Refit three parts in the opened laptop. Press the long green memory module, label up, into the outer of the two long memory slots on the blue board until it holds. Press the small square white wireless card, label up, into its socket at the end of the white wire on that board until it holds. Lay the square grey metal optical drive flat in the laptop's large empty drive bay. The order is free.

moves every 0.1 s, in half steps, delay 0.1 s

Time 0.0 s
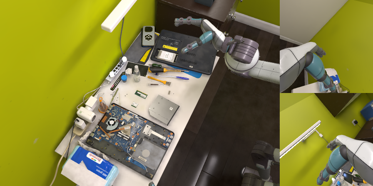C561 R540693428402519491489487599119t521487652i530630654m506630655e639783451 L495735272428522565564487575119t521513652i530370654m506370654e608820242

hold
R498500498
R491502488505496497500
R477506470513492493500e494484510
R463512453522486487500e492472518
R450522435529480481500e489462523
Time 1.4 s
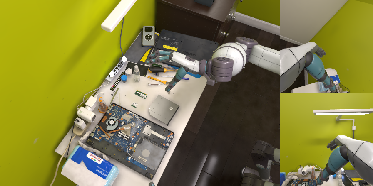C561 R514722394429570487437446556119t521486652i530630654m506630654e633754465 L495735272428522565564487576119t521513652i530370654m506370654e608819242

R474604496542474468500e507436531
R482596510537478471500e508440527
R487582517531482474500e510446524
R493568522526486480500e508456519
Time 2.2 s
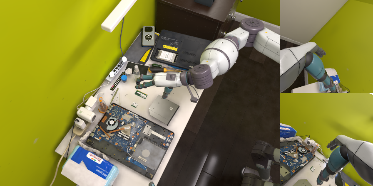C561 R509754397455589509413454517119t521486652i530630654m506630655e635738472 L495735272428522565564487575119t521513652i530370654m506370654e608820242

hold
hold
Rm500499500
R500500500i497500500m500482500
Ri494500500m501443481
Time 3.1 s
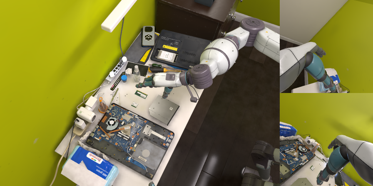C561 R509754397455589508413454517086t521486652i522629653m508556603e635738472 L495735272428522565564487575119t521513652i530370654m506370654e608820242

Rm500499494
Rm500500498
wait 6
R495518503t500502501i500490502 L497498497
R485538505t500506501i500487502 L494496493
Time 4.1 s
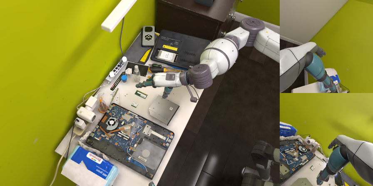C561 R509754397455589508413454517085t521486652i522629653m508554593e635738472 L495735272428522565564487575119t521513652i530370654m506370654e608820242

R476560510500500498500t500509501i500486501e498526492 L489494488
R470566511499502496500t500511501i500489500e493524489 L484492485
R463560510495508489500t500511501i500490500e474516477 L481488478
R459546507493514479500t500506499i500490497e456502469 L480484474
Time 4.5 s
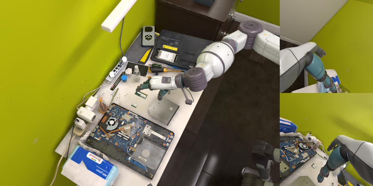C561 R505764399457590508412456517067t522496654i522612654m508554593e634742470 L493734270428522566564487575119t521513652i530370654m506370654e606818241

R456534506492518473500t500504498i501490491e444490461 L477484470
R457532508491520471500t500506499i502490486e441488458 L475486471
R457528508489520472500t500509500i502491485e443488456 L475482471
R459530507489520472500t500508498i501497492e444490453 L475484473
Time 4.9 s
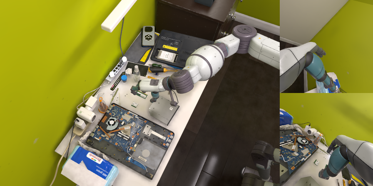C561 R497773401474596507408473530050t522505653i523597645m508554593e624742463 L488730265428522566565487575119t521513652i530370654m506370654e601815238

R459528507492520473500t501510492i501497496 L478486476
R463528506493518477500t502511484i501497499 L483490481
R468522505494514481500t502511483 L489492486
R479514505497510486500t500507493i500498499 L494494491
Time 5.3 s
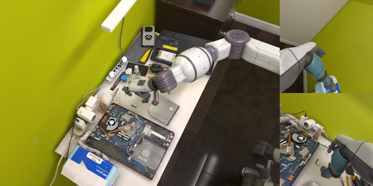C561 R489780402494600502410494544033t523519645i525591636m508554593e613740453 L484728260428523566565487575119t521513652i530370654m506370654e598812235

R489506505t500507500i501492497m500500497
Rt500499498i499500500m501500500 L500498498
R500500502500500500500t501500496i500503501m500500501
Ri499504501
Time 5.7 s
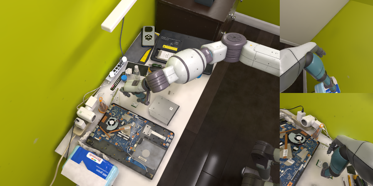C561 R486782403500600500412500548022t524527637i525585634m509554591e609739449 L483727259428522566564487575119t521513652i530370654m506370654e597812234

R500500500t500501499
R502504500
R503520497
R507538496
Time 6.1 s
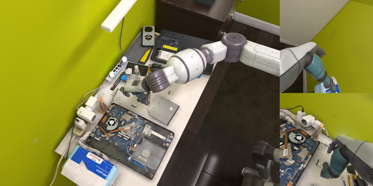C561 R487783403500600500412500548025t524527633i525589635m508554593e609740449 L483727259428522565564487575119t521513652i530370654m506370654e597812234

R509552494e509522502
R509552494e509520502
R507542494
R503528497
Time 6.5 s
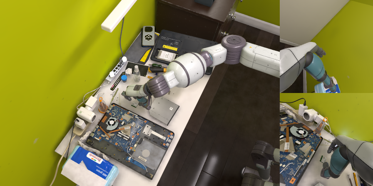C561 R488792402500600500412500548025t524527633i525589635m508554593e611744449 L483727259428522565564487575119t521513652i530370654m506370654e597812234

R500520500
R500516500
R500510500
R500504500
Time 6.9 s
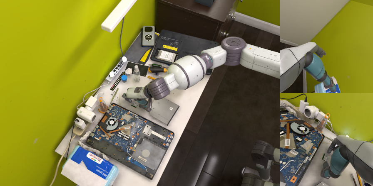C561 R489796401500600500412500548025t524527633i525589635m508554593e611747449 L483727259428522565564487575119t521513652i530370654m506370654e597812234

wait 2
R500504500
R500508500
R500508500
hold
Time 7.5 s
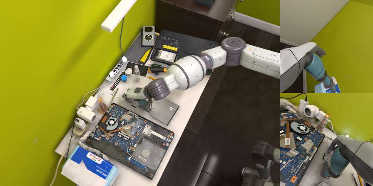C561 R489797401500600500412500548025t524527633i525589635m508554593e611747449 L483727259428522565564487575119t521513652i530370654m506370654e597812234

hold
R500504500
R500508500
R500508500
hold
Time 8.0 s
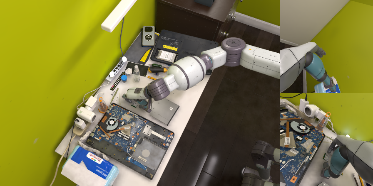C561 R489798401500600500412500548025t524527633i525589634m508554593e612748448 L483727259428522565564487575119t521513652i530370654m506370654e597812234

Ri500501501
hold
Rt500502500i500499501
Rt500505500i500496501
hold
Rt500504500i500496501
Ri500496501
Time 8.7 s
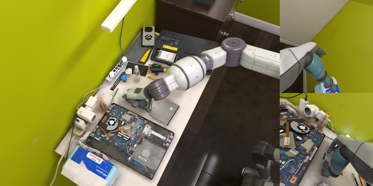C561 R488798402500600500412500548020t524531633i525586634m508554593e612748448 L483727259428522565564487575119t521513652i530370654m506370654e597812234

Ri501496501
Rt500502500i501496501
Rt500503500i501496501
Rt500503500i500496501
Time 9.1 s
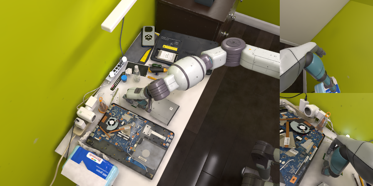C561 R488798402500600500412500548015t524533634i526582635m508554593e612748448 L483727259428522565564487575119t521513652i530370654m506370654e597812234

Rt500503500i500496501
Rt500498499i499500500
R502508500t500501498i500498499m500500498
Rt500502498i500497499m500499496
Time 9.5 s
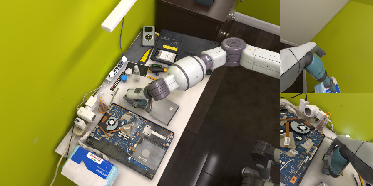C561 R488798401500600500412500548012t524535634i526579635m508554593e612748448 L483727259428522565564487575119t521513652i530370654m506370654e597812234

hold
Rm500500496
Rm500500496
Rm500500496
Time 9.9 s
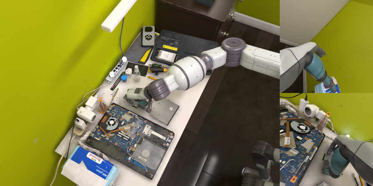C561 R489798401500600500412500548011t524535633i526579634m508554589e612748448 L483727258428522565564487575119t521513652i530370654m506370654e597812234

R500500500m500500496
R500494500
R500488500m500501497
R500482500t500503499i500496499
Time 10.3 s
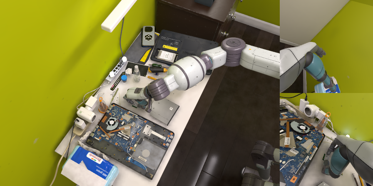C561 R489797401500600500412500548011t524535633i526579635m508554583e612748448 L483727259428522565564487575119t521513652i530370654m506370654e597812234

R500472500
R500464500e495478505
R500460500e495474505
R500464500e495478503
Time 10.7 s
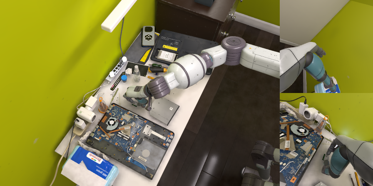C561 R489792401500600500412500548011t524535633i526579635m508555582e611745449 L483727259428522565564487575119t521513652i530370654m506370654e597812234

R500478498
R500492500
hold
hold
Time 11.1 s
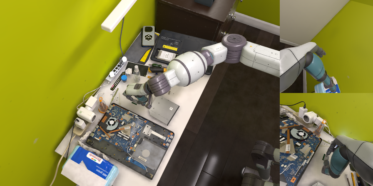C561 R489787401500600500412500548011t524535633i526579635m508555582e610742450 L483727259428522565564487575119t521513652i530370654m506370654e597812234

R504494481500502500500
R509490459
R515492431500502500500
R520498417
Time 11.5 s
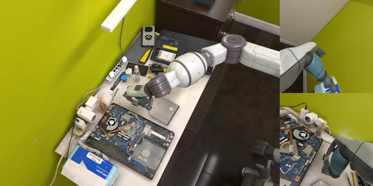C561 R489786397500600500412500548011t524535633i526579635m508555582e609742448 L483727259428522565564487575119t521513652i530370654m506370654e597812234

R522504407500504500500e474504465
R519508414
R514516435
R510524461
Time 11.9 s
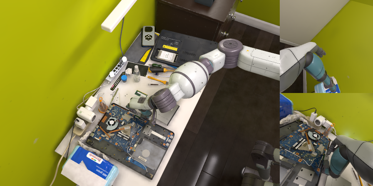C561 R493786380500600500414500550011t524535633i526579635m508555582e605744442 L483727259428522565564487575119t521513652i530370654m506370654e597812234

R506520482
hold
R500500500
hold
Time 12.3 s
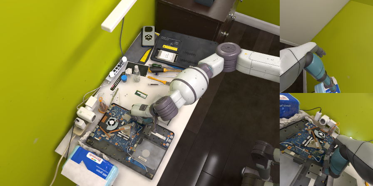C561 R495790375500600500414500550011t524535633i526579635m508555582e604746439 L483727258428522565564487575119t521513652i530370654m506370654e597812234

hold
R498506500
R498512498
R498514498t500503500i501496498m500501499
R500510500
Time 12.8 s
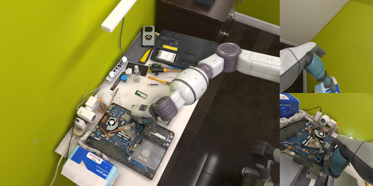C561 R495791375500600500414500550011t524535633i526579635m508555582e604747439 L483727259428522565564487575119t521513652i530370654m506370654e597812234

hold
hold
hold
Rt500501499i500498499
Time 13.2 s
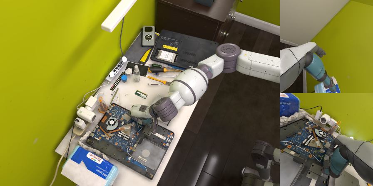C561 R495792375500600500414500550012t524535634i526578635m508556581e604747439 L483727259428522565564487575119t521513652i530370654m506370654e597812234

Rt500500499i500499500
R500498500t500499500i500501500
R500494500
R500488500t500498501i500502500
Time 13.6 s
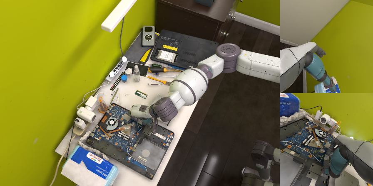C561 R495792375500600500414500550013t524535634i526579635m508556581e604747439 L483727259428522565564487575119t521513652i530370654m506370654e597812234

R500484500t500498500i500503500m500500501
R500488500t500495500i499506500m500499506
Rt500497499m500499509
Rm500499508
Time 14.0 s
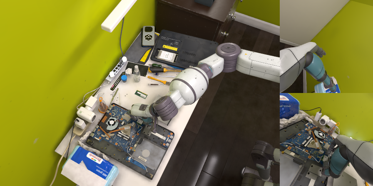C561 R495790375500600500414500550019t524531634i526584635m508555585e603746439 L483727259428522565564487575119t521513652i530370654m506370654e597812234

Rm500500505
Rt500502500i500498500m500500504
Rt501505500i501494500
Rt500509500i501491500m500500501
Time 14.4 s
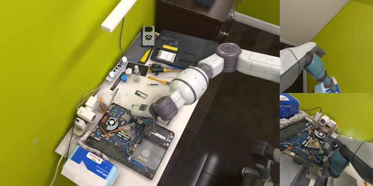C561 R495790375500600500414500550016t524532633i526583635m508554593e603746439 L483727259428522565564487575119t521513652i530370654m506370654e597812234

Rt500510500i501490500
Rt500508500i500495500
Rt500505500i500495500
Rt500499500i500499500
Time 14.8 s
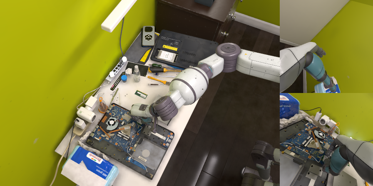C561 R495790375500600500414500550002t524542633i527575635m508554593e603746439 L483727259428522565564487575119t521513652i530370654m506370654e597812234

Rt500498498i501493498m500500498
Rt500498500i500498500m500500501
Rt500503500m500500501
Rt501505499i501497499m500500499
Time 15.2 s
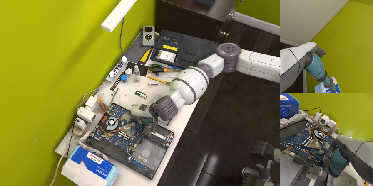C561 R495790375500600500414500550001t524541633i527570635m508554593e603746439 L483727259428522565564487575119t521513652i530370654m506370654e597812234

Rt501510496i502491495m500500496
Rt500502501i500501501m500500501
R500506500i499505502m500500502
R502512502
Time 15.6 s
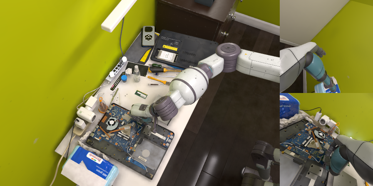C561 R495790375500600500414500550000t525547632i528568634m508554592e603746439 L483727259428522565564487575119t521513652i530370654m506370654e597812234

R502514502
R500512500e500498500
R500510500
R500508500
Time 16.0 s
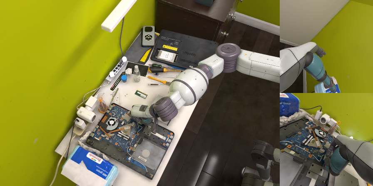C561 R495792375500600500414500550000t524546633i527571635m508554593e604747439 L483727259428522565564487575119t521513652i530370654m506370654e597812234

R500512500
R500514500t500499500
hold
Ri499501501
Ri499501502
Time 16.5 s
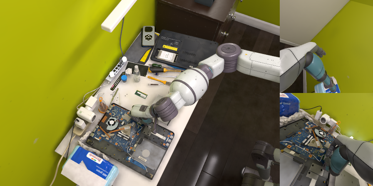C561 R495792375499600499414500550000t524545633i527571634m508554593e604747439 L483727259428522565564487575119t521513652i530370654m506370654e597812234

hold
R502510500t500496501i499504503
R502490500t500492501i498509503
R502468502t500487502i498514502
R502446516503500503500t500488500i498515500
R502436536506500509500t500490500e511466530
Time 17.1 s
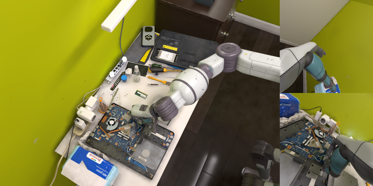C561 R495788375500600500413500550013t524535634i526582637m508554593e604745440 L482727259428522565564487575119t521513652i530370654m506370654e597812234

R505448569509500514500t500492500i499507499e530470553
R509470592510498518500t500491503i499507503e548484567
R508490607507498513500t497490509i498509509e557494569
R504500610t496493509i498505507e555496559
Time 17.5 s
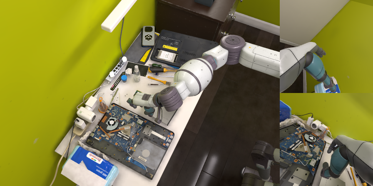C561 R495779387490599506414489549027t524525635i524591637m508554593e609741449 L483727258428522566564487575119t521513652i530370654m506370654e597812234

R502510608496498493500t498496506i498504505e546496547
R501520602490498482500e535496535
R500522582490498482500e524496523
R499514558491500488500t501500500
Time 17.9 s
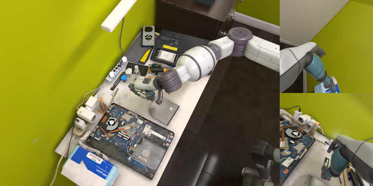C561 R496781409494600504413493548039t521518644i522599645m508554593e619740459 L483727258428522565564487575119t521513652i530370654m506370654e597812234

R501506531496500493500
R501502512
R500500500500500500500
hold
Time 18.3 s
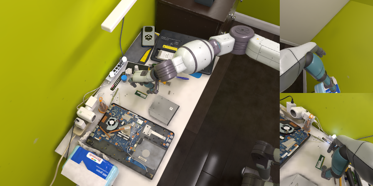C561 R497783417500600500412500548039t522518644i522599645m508554593e621740461 L483727259428522565564487575119t521513652i530370654m506370654e597812234

R500504500
R500518498
R500536498
R498546498
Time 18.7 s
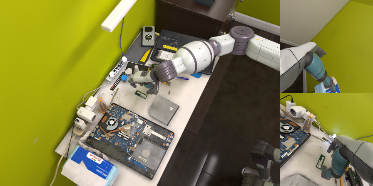C561 R497786417500600500412500548039t522518644i522599645m508554593e621741461 L483727258428522565564487575119t521513652i530370654m506370654e597812234

R498546500
R500534500e502510498
R500522500
R500514500
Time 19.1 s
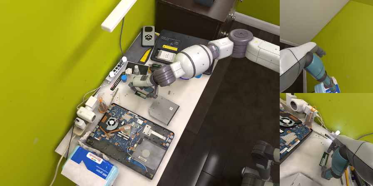C561 R496794417500600500412500548039t522518644i522599645m508554593e622745460 L483727259428522565564487575119t521513652i530370654m506370654e597812234

R502516498
R500514500
hold
Rt500499501i500499501
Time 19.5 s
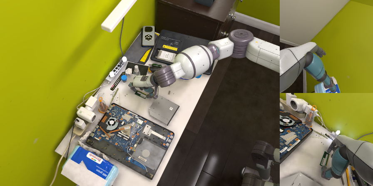C561 R496795417500600500413500548039t522518644i522599645m508554593e622745460 L483727258428522565564487575119t521513652i530370654m506370654e597812234

hold
Rt501501497i501498497
Rt501504494i501497496
Rt500504500i500496500m500500499
Rt501505499i501495499m500499496
hold
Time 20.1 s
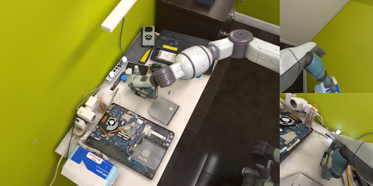C561 R496795417500600500413500548034t523521641i523596643m509554592e622746460 L483727259428522565564487575119t521513652i530370654m506370654e597812234

Ri501496498m500500496
Rm500500496
Rm500500496
hold
